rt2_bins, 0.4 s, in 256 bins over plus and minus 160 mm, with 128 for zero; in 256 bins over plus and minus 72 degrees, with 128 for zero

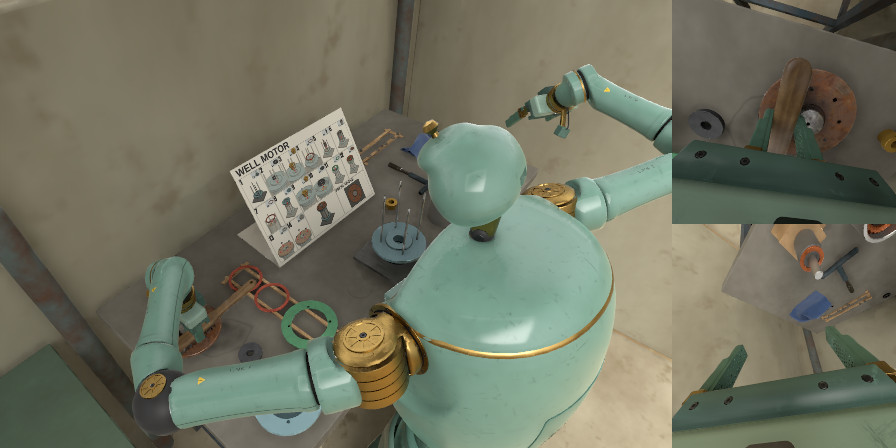R 341 -611 299, 55 -27 -79, 44 90 0, 110. L 516 381 47, 0 0 -100, 99 17 0, 29. Base. Camera -131 476 952, 55 -45 -70, -65 -76 -1

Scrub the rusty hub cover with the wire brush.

0 128 128 128 128 128 128 0 130 113 127 128 128 128 253 128 128 128
